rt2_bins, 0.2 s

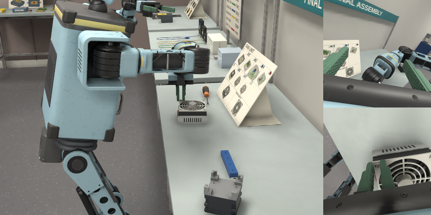R 412 86 79, 0 0 -100, 94 -33 0, 14. L 386 216 460, 49 -87 -7, -86 -49 14, 110. Base. Camera -220 -1513 756, 29 87 -39, 94 -33 -2

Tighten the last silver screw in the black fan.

0 128 128 128 128 128 213 223 128 128 128 128 128 128 0 128 128 128
